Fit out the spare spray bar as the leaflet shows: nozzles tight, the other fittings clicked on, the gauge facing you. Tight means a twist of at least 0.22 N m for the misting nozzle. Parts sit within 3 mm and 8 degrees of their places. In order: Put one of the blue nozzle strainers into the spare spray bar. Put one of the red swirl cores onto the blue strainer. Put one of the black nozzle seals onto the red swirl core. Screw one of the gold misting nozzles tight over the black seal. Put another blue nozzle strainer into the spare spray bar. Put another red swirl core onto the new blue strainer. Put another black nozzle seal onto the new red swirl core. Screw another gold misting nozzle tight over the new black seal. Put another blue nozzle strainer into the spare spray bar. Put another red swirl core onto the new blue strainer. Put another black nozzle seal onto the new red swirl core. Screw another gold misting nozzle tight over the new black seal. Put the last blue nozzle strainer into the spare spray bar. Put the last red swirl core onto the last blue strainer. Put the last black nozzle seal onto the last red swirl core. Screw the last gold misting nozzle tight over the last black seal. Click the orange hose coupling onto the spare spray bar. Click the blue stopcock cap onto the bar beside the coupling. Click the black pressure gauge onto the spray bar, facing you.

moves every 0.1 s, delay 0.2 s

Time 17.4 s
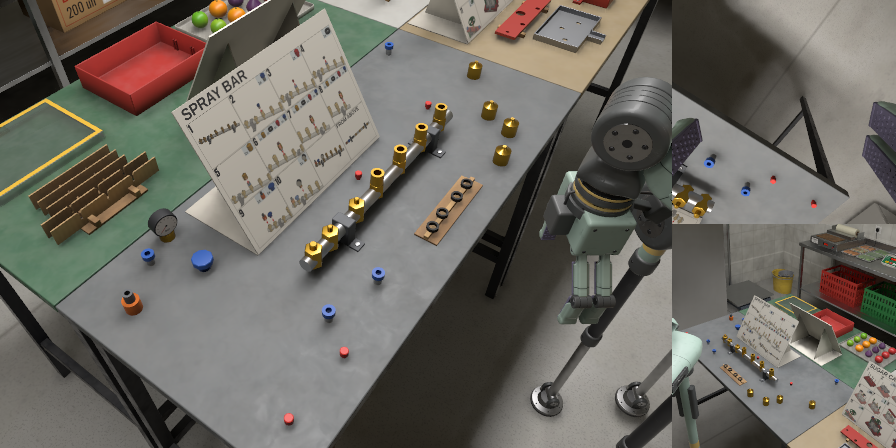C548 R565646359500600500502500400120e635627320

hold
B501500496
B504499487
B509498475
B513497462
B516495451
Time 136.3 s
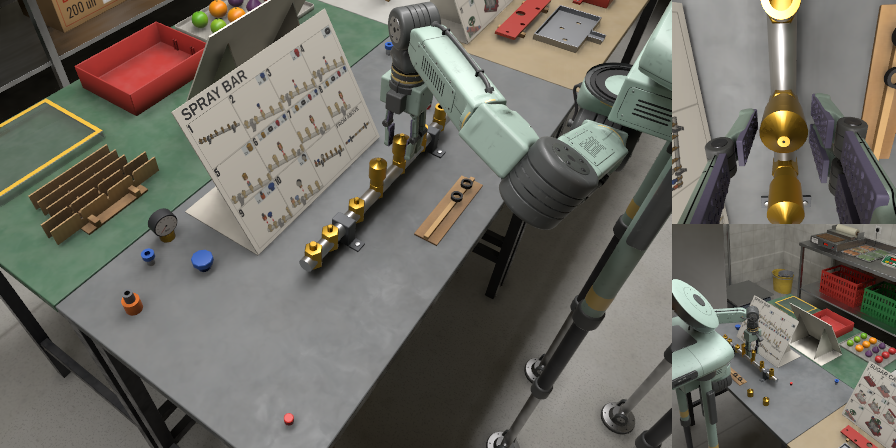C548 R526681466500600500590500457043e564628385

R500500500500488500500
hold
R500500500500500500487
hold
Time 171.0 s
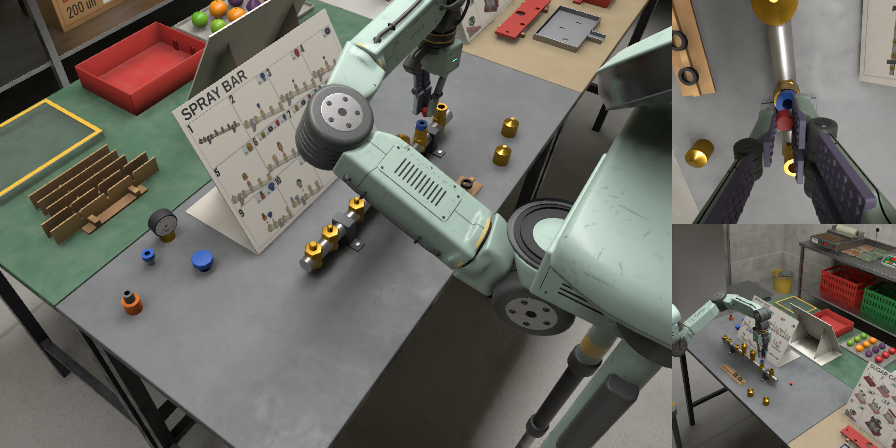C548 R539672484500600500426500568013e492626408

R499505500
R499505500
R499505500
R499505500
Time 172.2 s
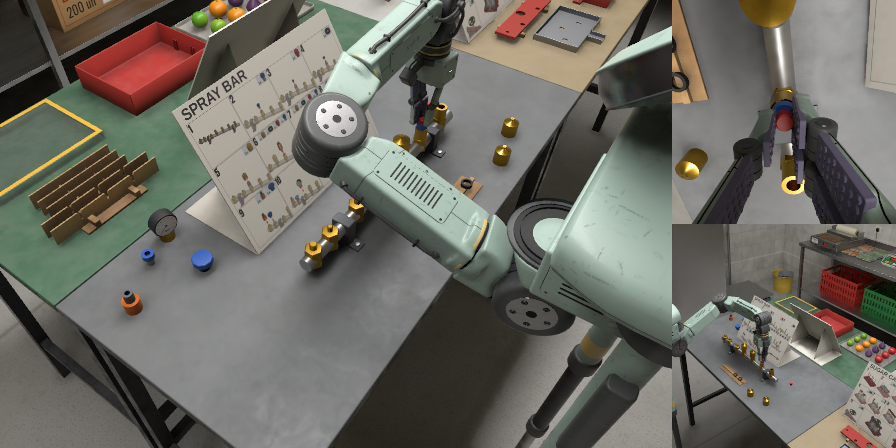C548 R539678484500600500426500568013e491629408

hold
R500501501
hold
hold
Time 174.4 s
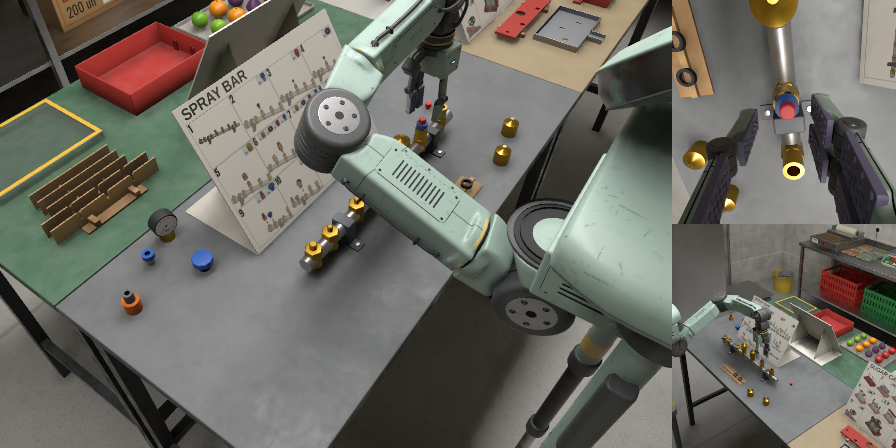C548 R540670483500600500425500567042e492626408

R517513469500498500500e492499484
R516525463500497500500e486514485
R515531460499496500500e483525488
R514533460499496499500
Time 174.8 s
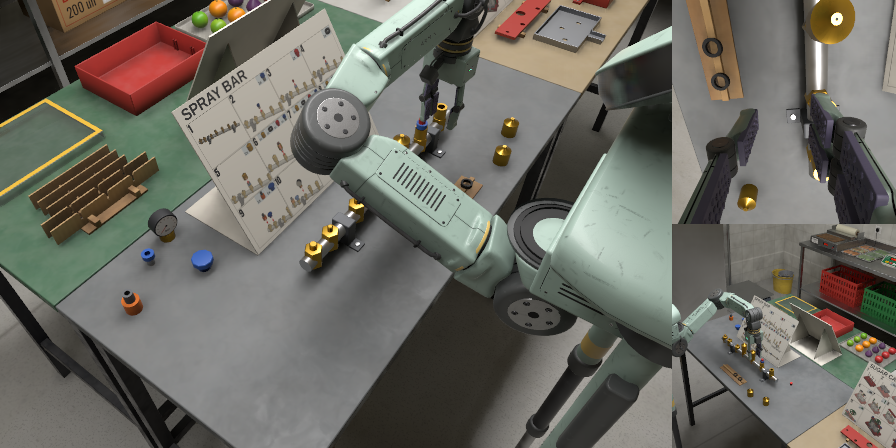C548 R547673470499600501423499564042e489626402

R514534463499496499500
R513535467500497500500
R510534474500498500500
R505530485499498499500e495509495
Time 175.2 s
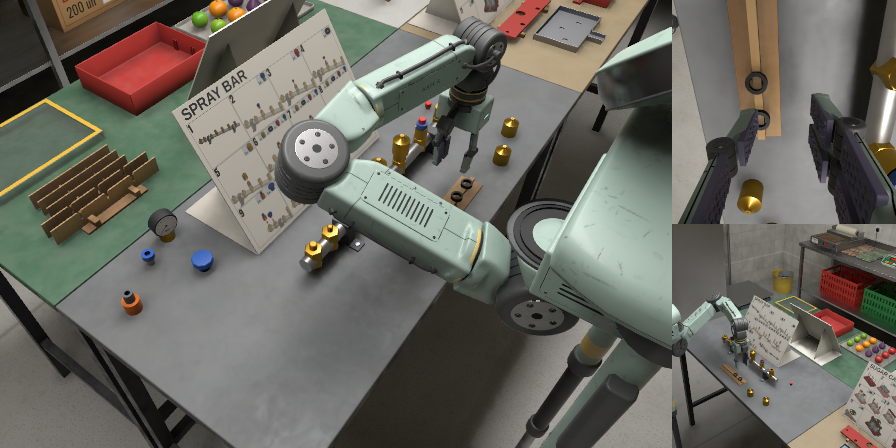C548 R553688454499600501420499560042e484634396

R502520494
hold
R500501499
hold
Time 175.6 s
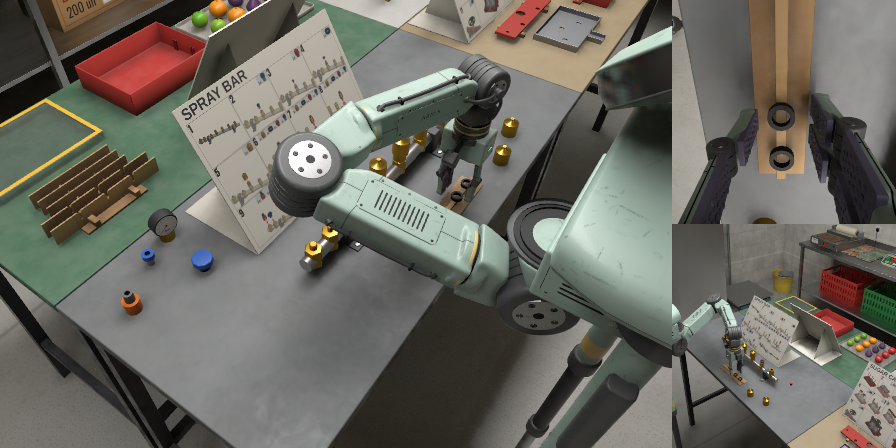C548 R554697450500600500419500558042e482637395

hold
R502507502500500500493
R503512503500500500477
R503510503
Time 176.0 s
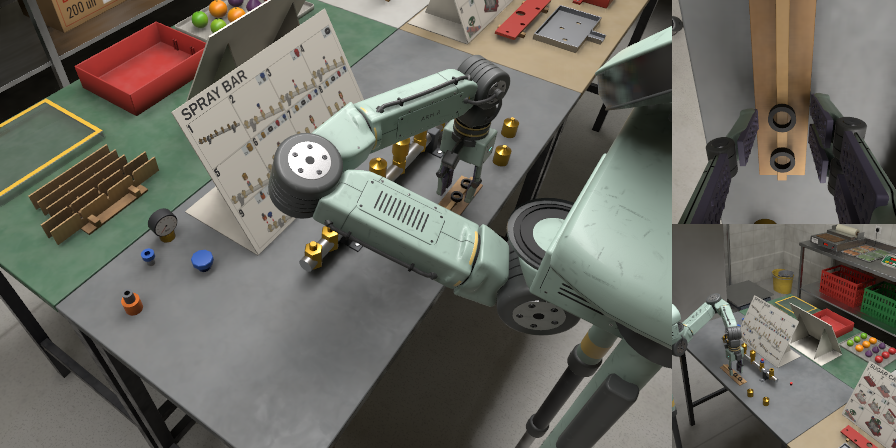C548 R554698450500600500419500558042e482637395

R501504501
hold
hold
hold
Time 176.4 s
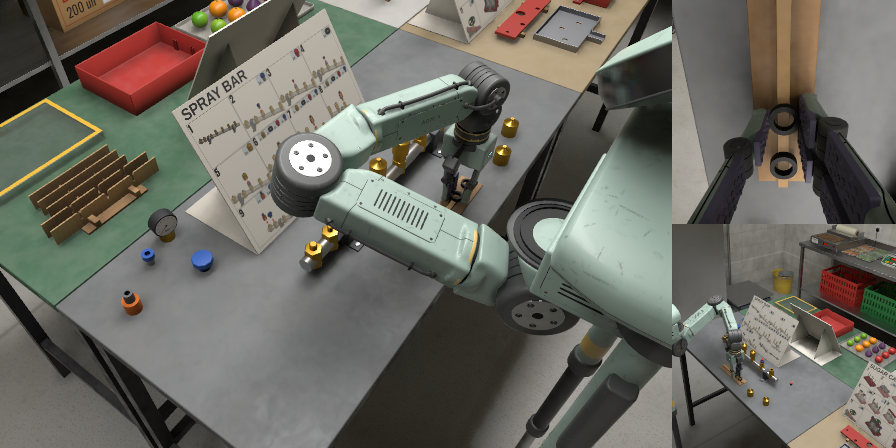C548 R555700451500600500419500558023e483638397

R500500500500500500495
hold
hold
hold
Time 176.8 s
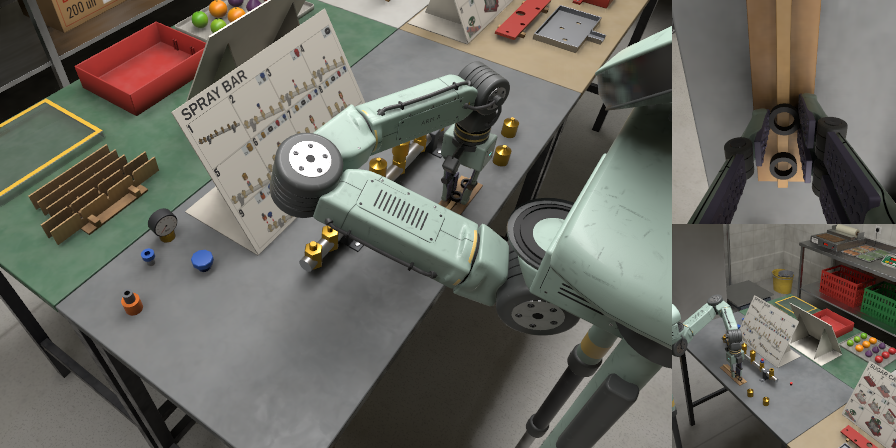C548 R555701451500600500419500558023e483638397

hold
R500490500
R499480501500498500500
R497471504500492500500
R495468510500486500500e506479497
R493471516500484500500
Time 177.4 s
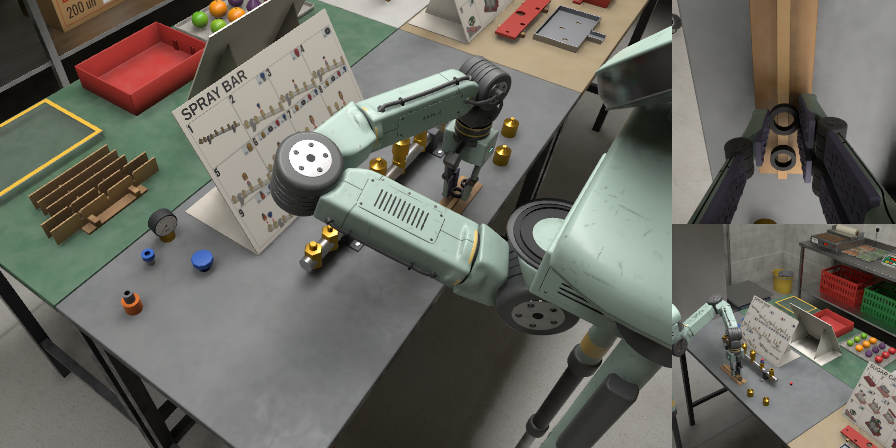C548 R555695451500600500417500556023e483635396

R492476520500483500500e505492506
R491480521500483500500e503503511
R490482520500483500500e504500510
R490483521500483501500
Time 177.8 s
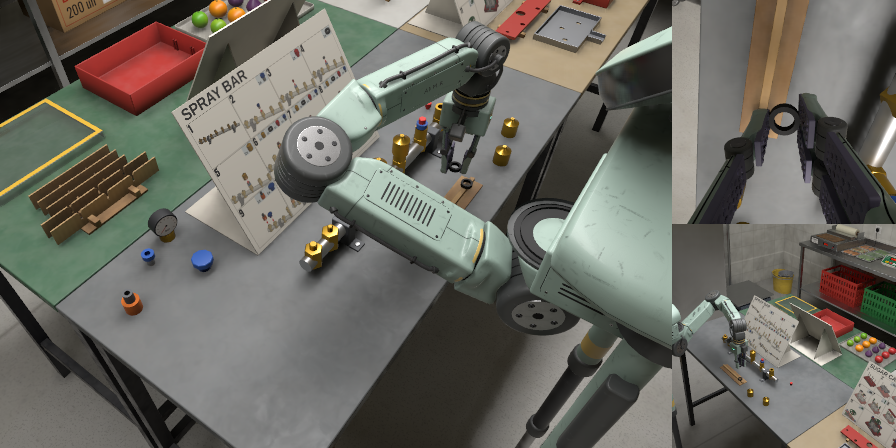C548 R552683458500600500406500535023e486631398

R491484521500483501500
R491486523501482500500
R489487524501483500500
R488486525500483500500
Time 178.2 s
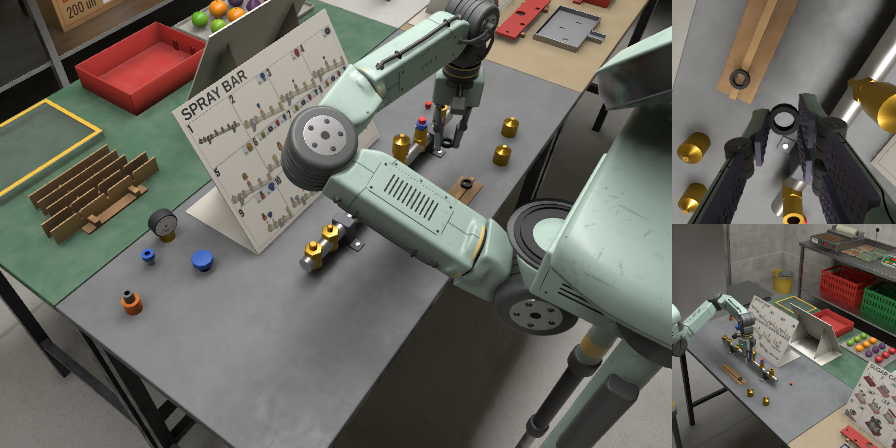C548 R547676467500600499400500509023e489627401

R488485525500483501500e508496512
R488488524501485501500e505504514
R489493521501489500500
R492502514500493500500
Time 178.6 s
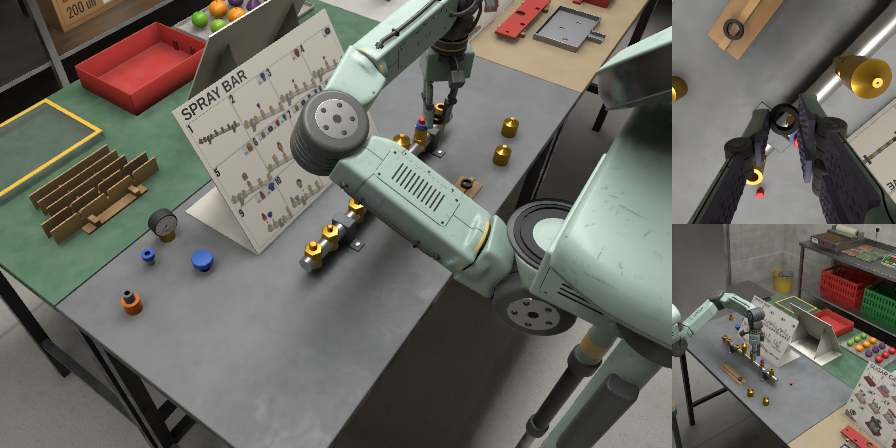C548 R542669478500600500401500484023e492626406

R496510506
R499509502
R500504500501500500500
R500500500
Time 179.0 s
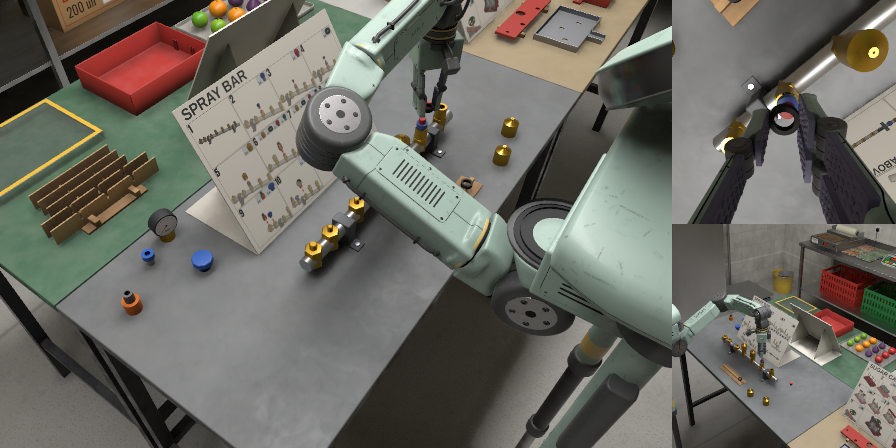C548 R540671483500600500403500475023e492628409

hold
hold
R499502501
R499504502
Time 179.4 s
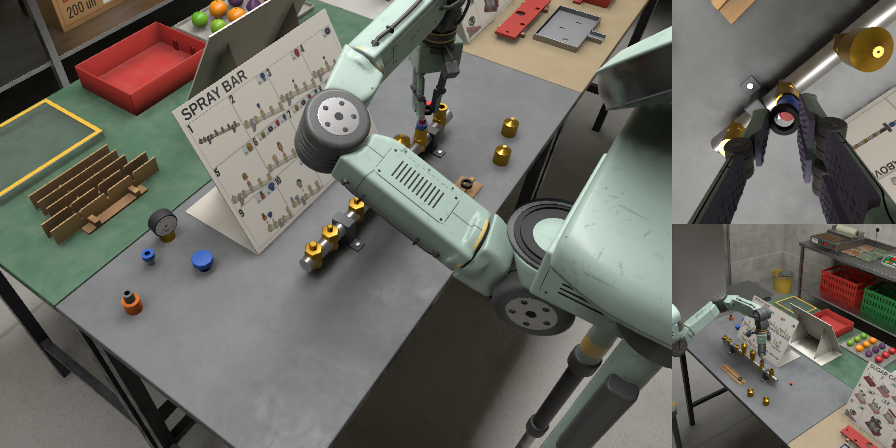C548 R539671483500600500403500475023e492628408

R498505503
R498505503
R498505502
R499505501
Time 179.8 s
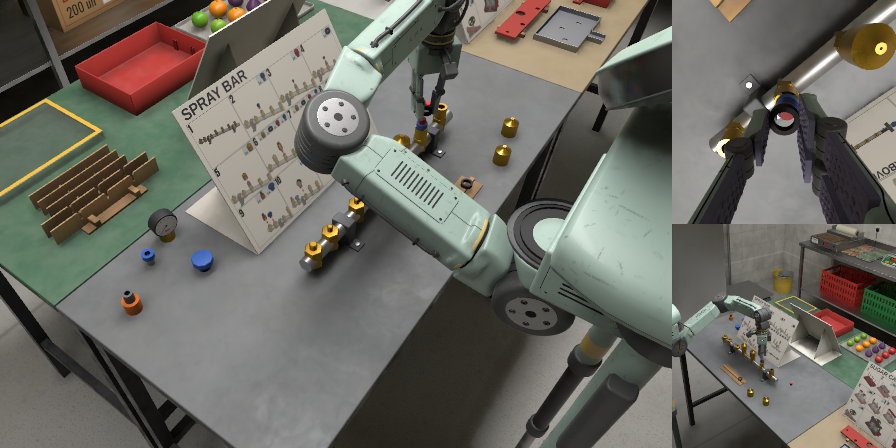C548 R539673484500600500403500475023e492629409

R499505501
R499505500
R500505500
R500505500
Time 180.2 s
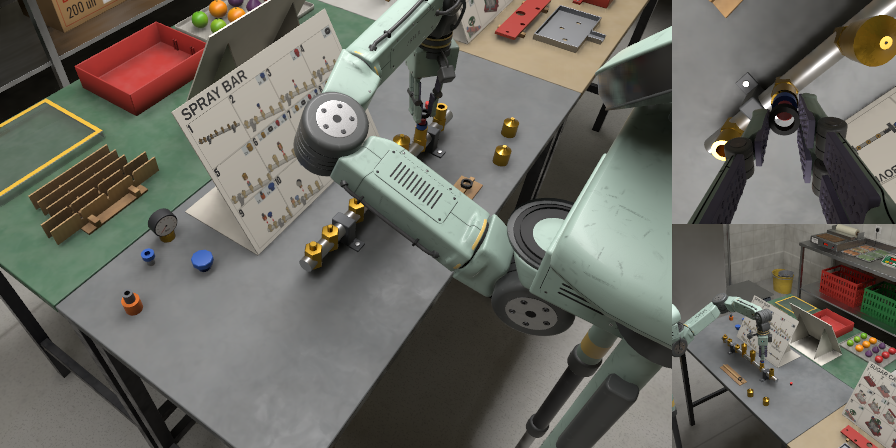C548 R538675485500600500403500475023e491630409

R500505500
R500505500
R500505500
R500505500
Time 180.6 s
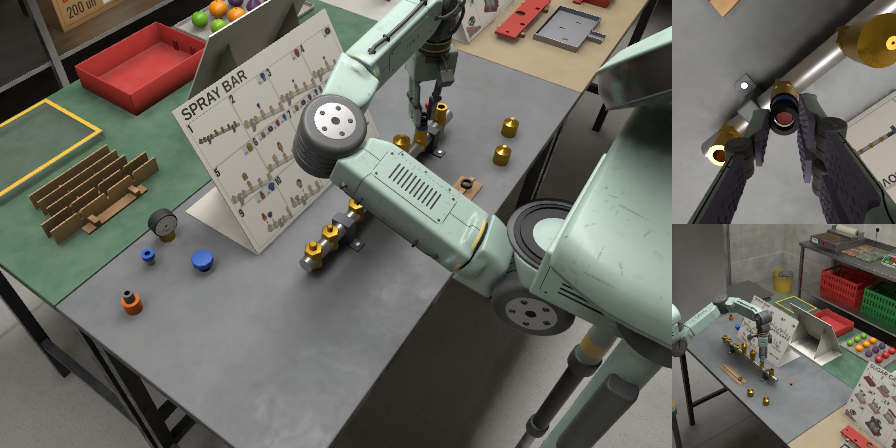C548 R538677485500600500403500475023e491631409

R500505500
R500505500
R500505500
hold
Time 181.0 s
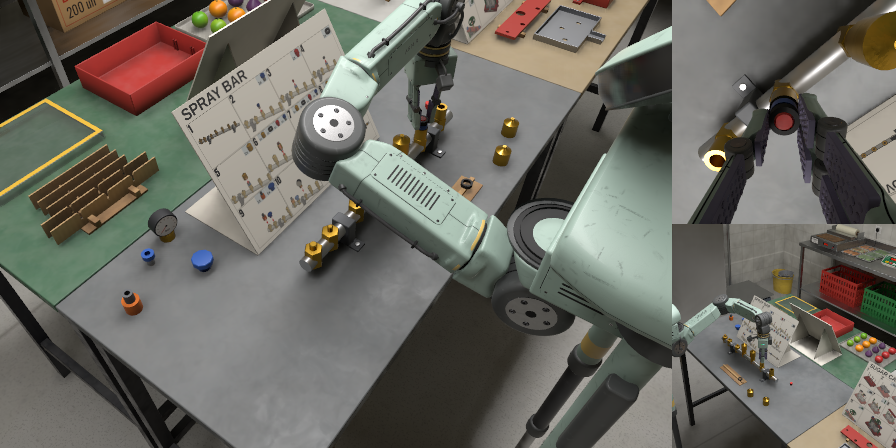C548 R538679485500600501403500475023e490632409

R500505500
hold
R500500500
hold
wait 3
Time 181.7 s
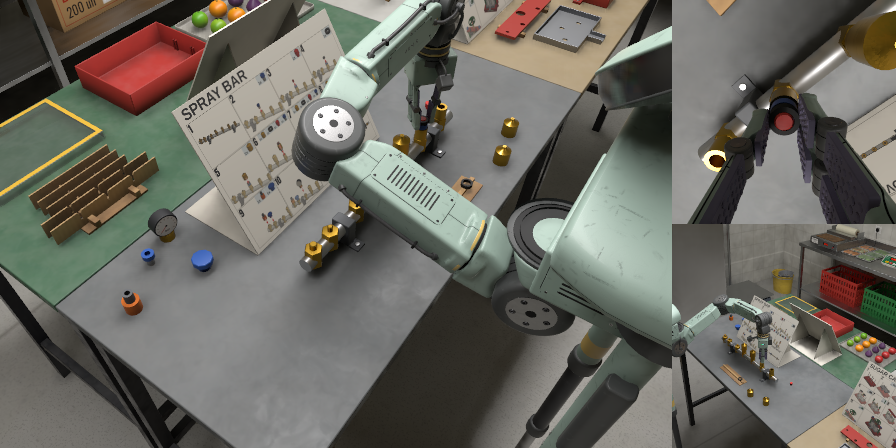C548 R538679485500600500403500475023e490632409

R500501501500500500514
hold
hold
R500500500
hold
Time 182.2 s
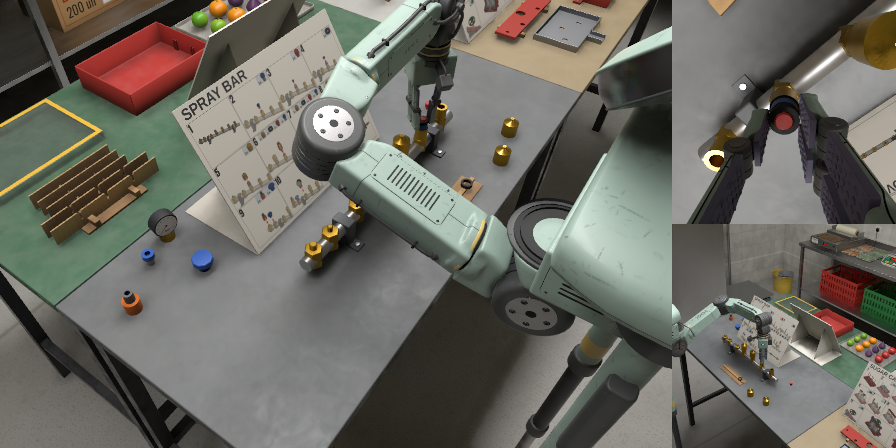C548 R538679485500600500403500475030e490632409

hold
R500496499500499500515
R502488498
R507484498500496500500
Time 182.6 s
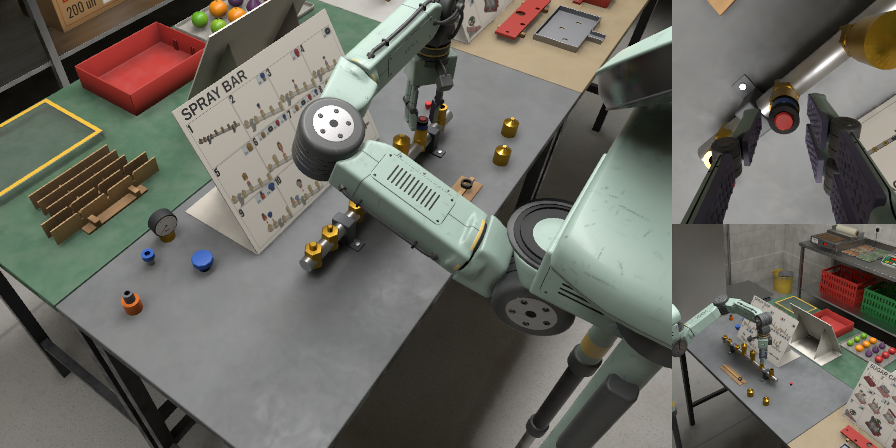C548 R538679485500600500403500475037e490632409

R516484500499492500500
R524489500499488500500
R530495499500485500500e512486508
R533502498500483500500e511493511
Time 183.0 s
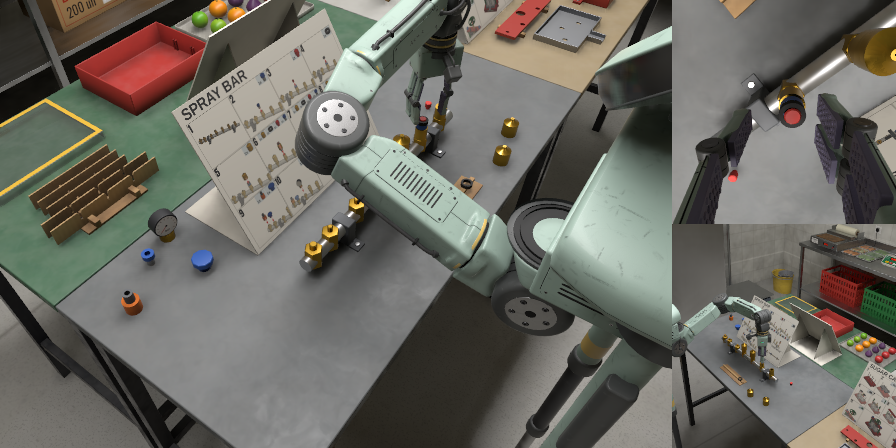C548 R543673484500600500406500467052e494628412

R531507497500482500500e507506516
R529511498500483500500e506508515
R526510499500483500500
R526510499500483500500
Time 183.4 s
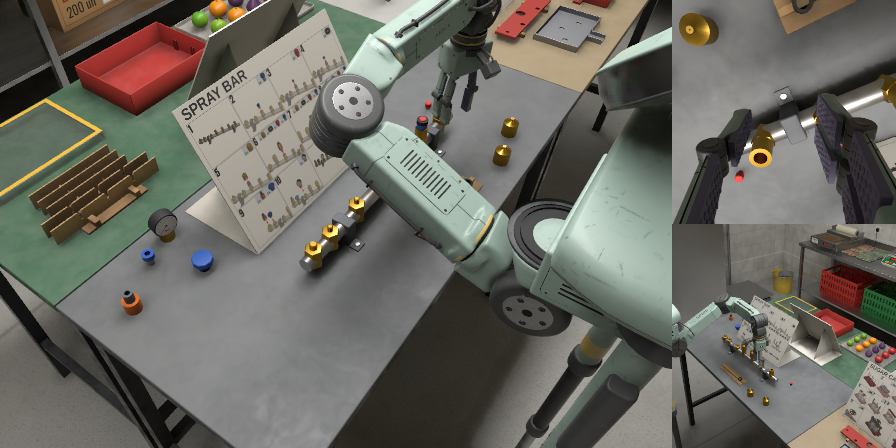C548 R556674483500600500417500444052e498628418

R526511499500483499500e508508515
R526512500500483499500e507513517
R526513499500482500500
R527515497501483500500
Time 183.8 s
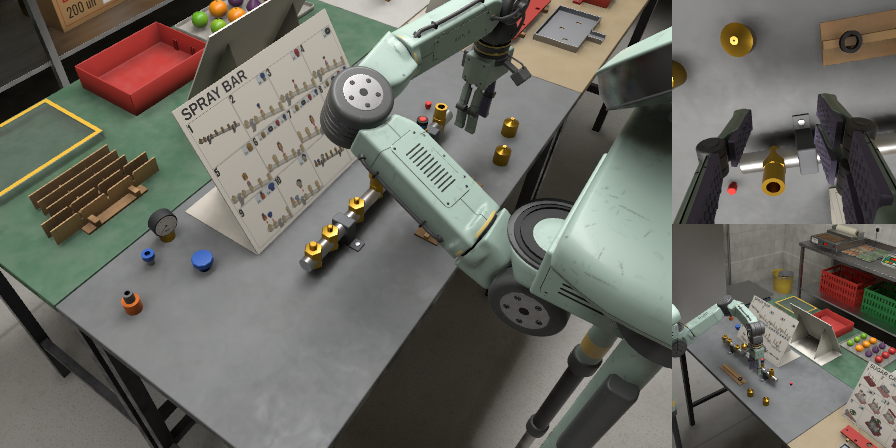C548 R568679483500600500434500425052e502630424

R529517496501483500500
R526520497500484500500e510512516
R520521497500488500500e506520516
R512518498500492499500
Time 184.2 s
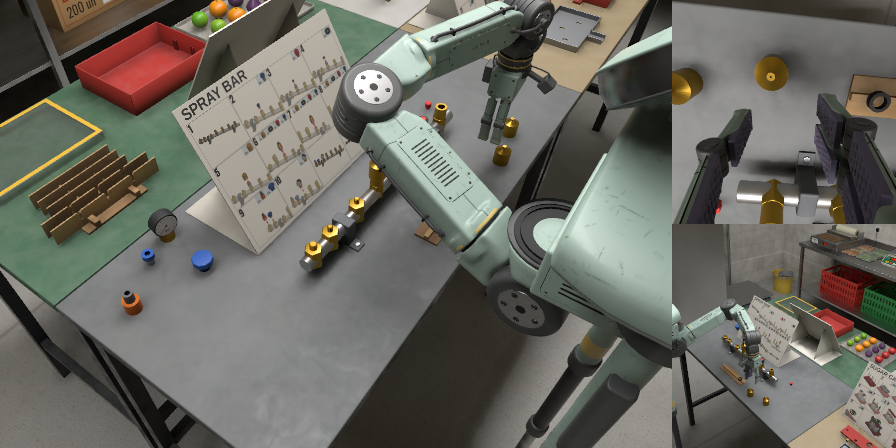C548 R579686482499600500455500411052e507631430

R505509499
hold
R500500500
R500500500
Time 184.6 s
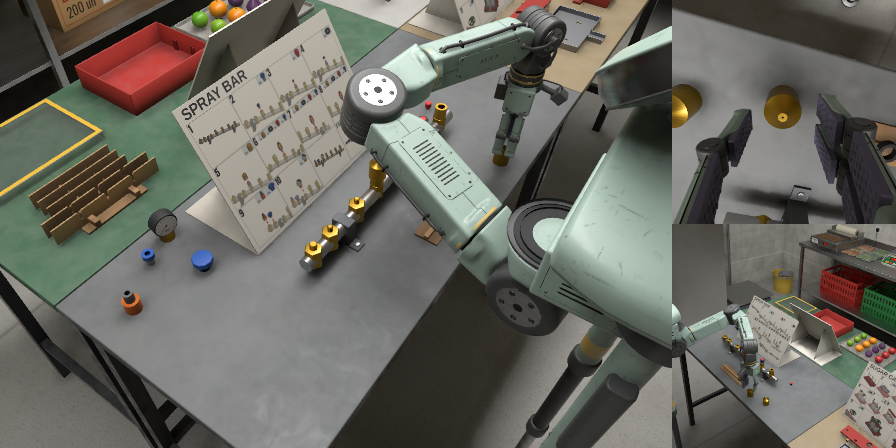C548 R584691481500600500464500407052e508635432

R500504500
R499513500
R499520501500500500493
R499521501
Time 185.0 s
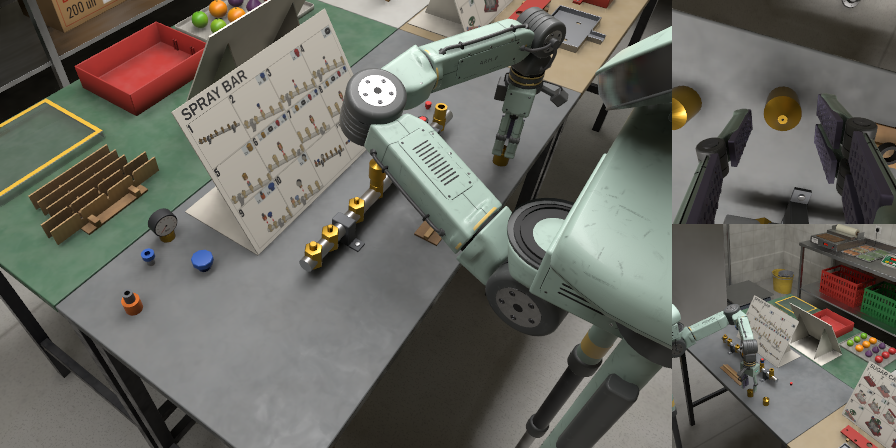C548 R584694481500600500464500407052e507637433

R499517501
hold
R500502500
R500500500500500500480
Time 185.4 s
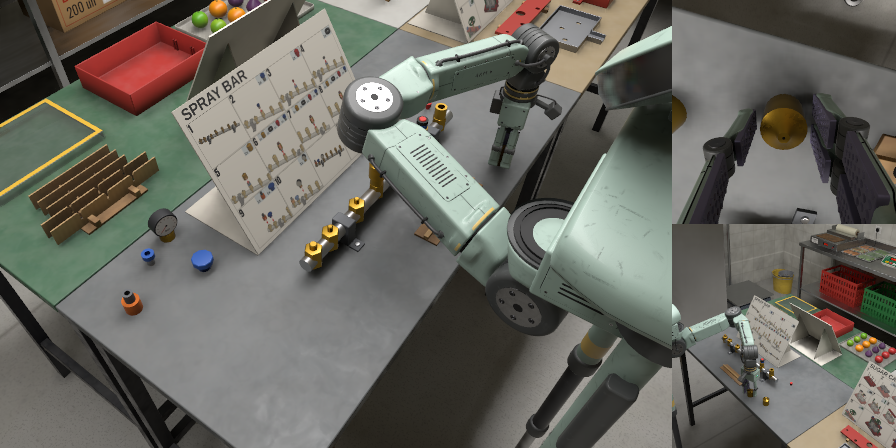C548 R583701482500600500464500407045e507640433

hold
hold
hold
hold
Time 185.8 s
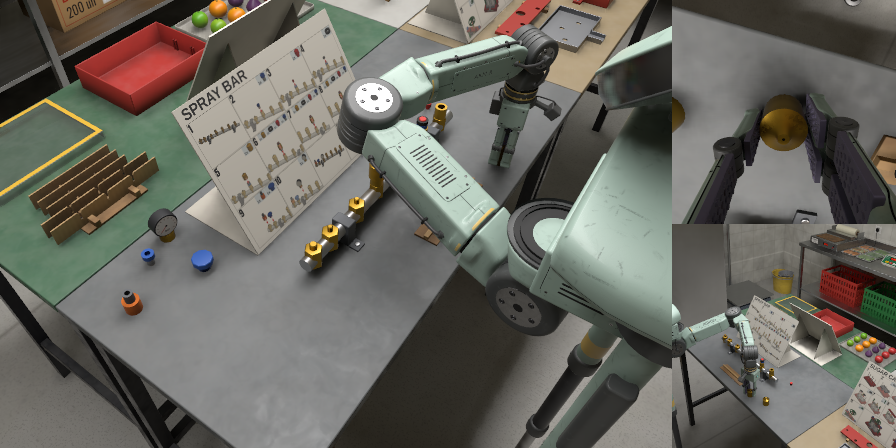C548 R583701482500600500464500407033e507640433

hold
hold
hold
hold
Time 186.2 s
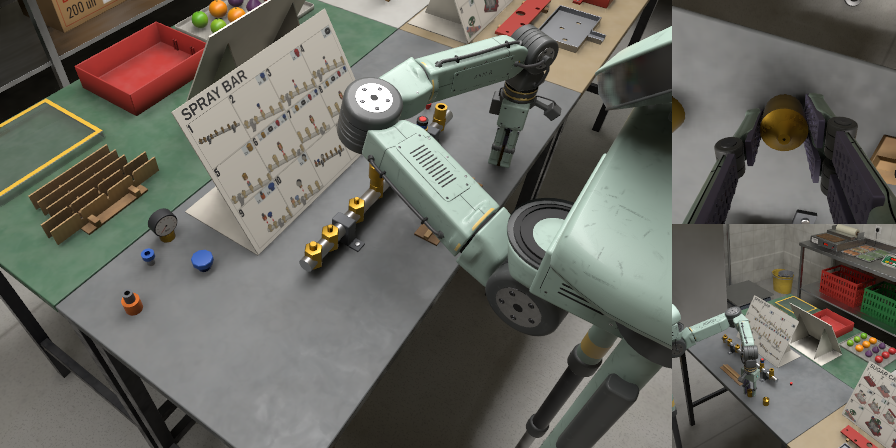C548 R583701482500600500464500407033e507640433

hold
R498490500500499500500
R494479501500497500500e499487494
R485471502500491500500
R477470502500485500500
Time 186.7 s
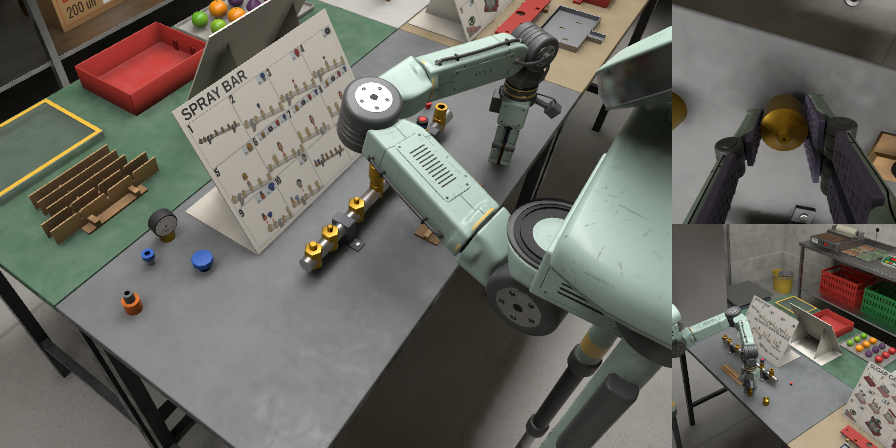C548 R582697482500600500466500406033e506638432

R473473502500482500500
R472478502500482500500
R471481501500481501500
R471482500500481501500e490486481
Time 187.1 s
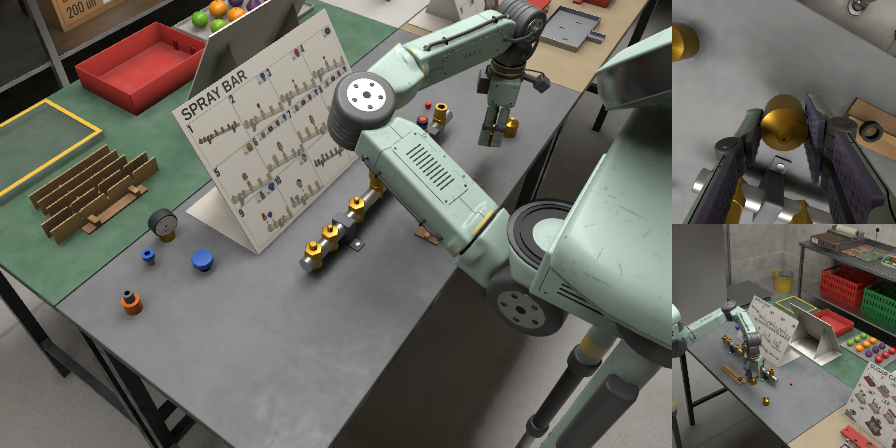C548 R571685483500600500489500401033e502632425

R471482500500481500500e491486481
R472482500500481500500
R472483501500481500500
R473483501500482500500
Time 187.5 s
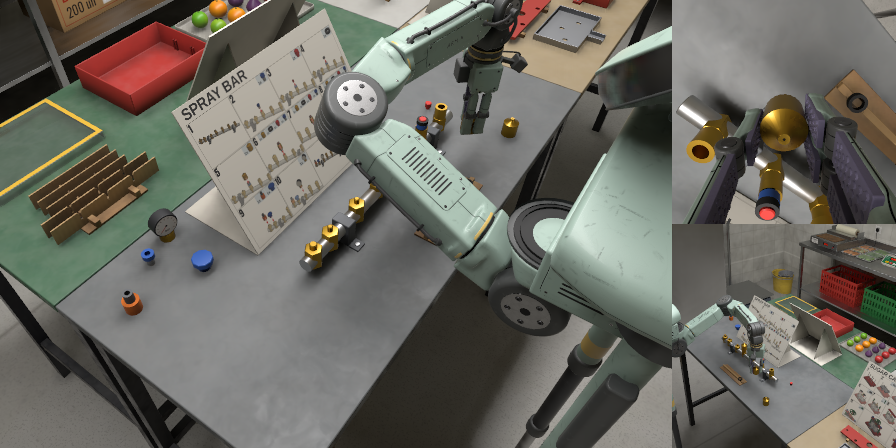C548 R559678483500600500518500402033e498627417

R471481501500481500500
R470480502500481501500
R471482502500484501500
R473487501500487500500e497491487
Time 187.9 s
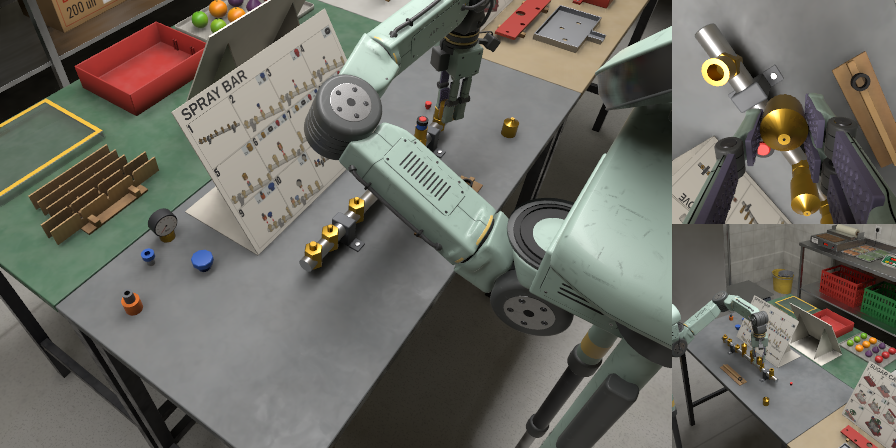C548 R547670483500600500544500410033e495623410

R482498501500492500500
R491507501500496500500
R498508501
R500503500
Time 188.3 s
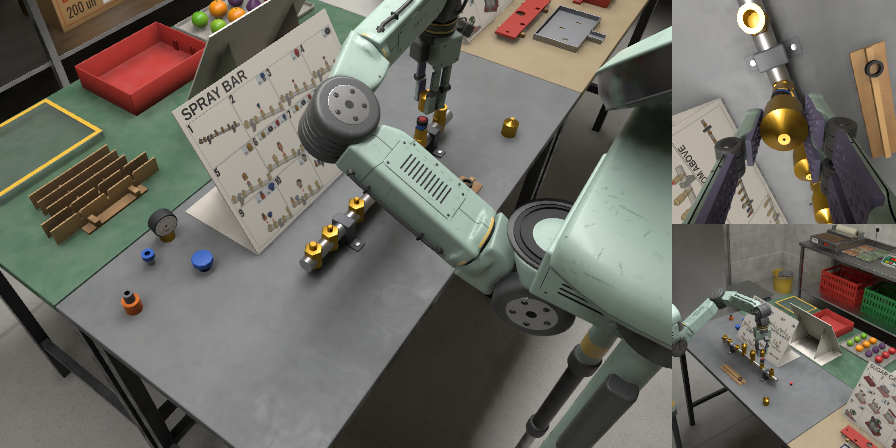C548 R539668484500600500556500417033e494622407

hold
hold
R500500500
R499502500
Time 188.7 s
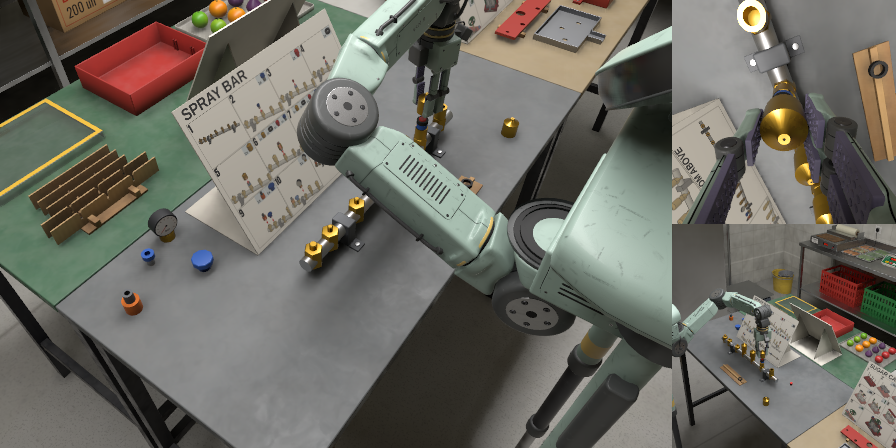C548 R539669484500600500556500417033e494622407

R499504499
R499505499
R499505499
R499505500
R500505500
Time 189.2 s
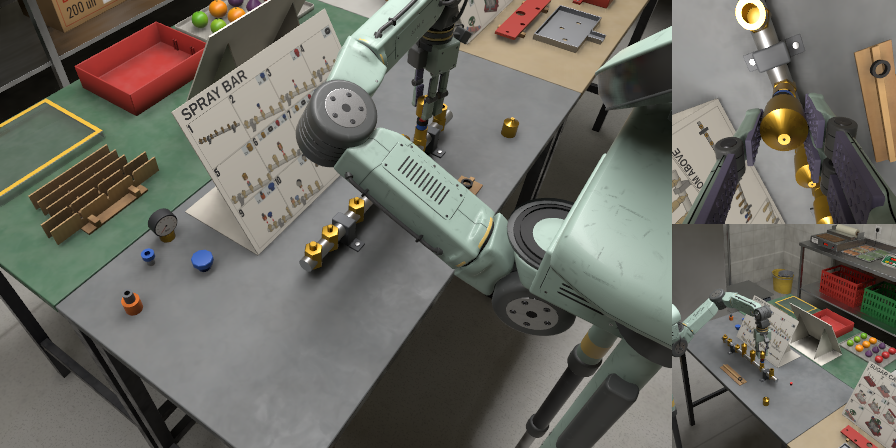C548 R538671484500600500556500417033e493623406

R500506500
R500505500
R500505500
R500505500
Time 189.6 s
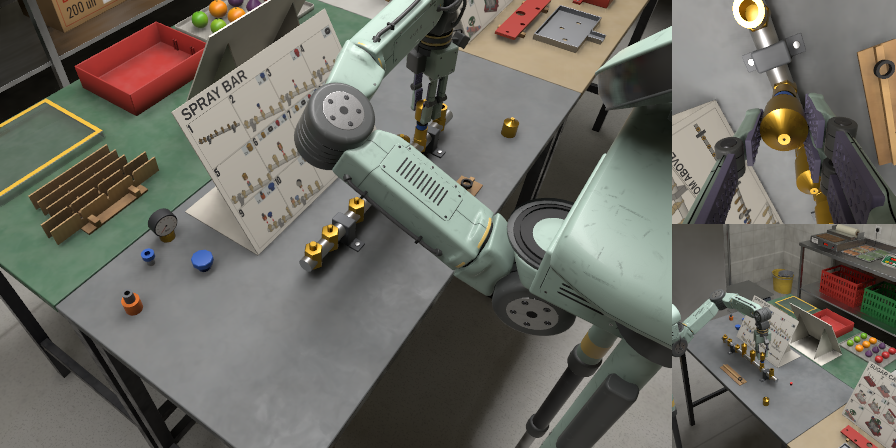C548 R538673484500600500556500417033e492624406

R500505500
R500505500
R500505499
R500505499
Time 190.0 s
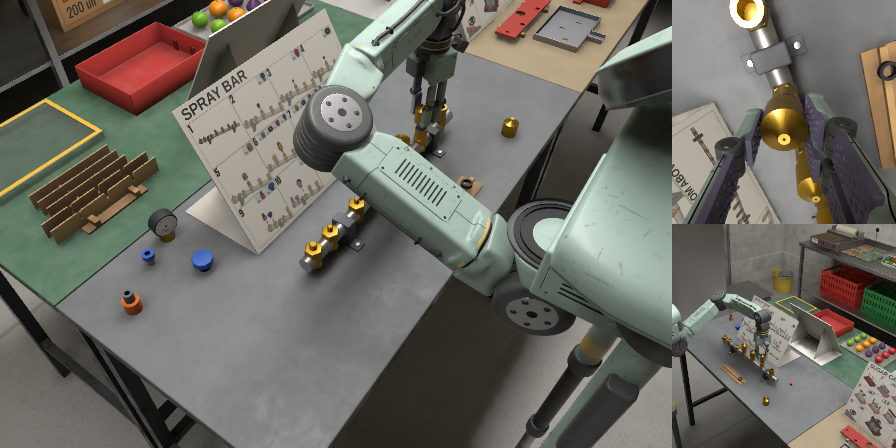C548 R538676484500600500556500417033e492626406

R500505500
R500505500
R500505500
R500505500
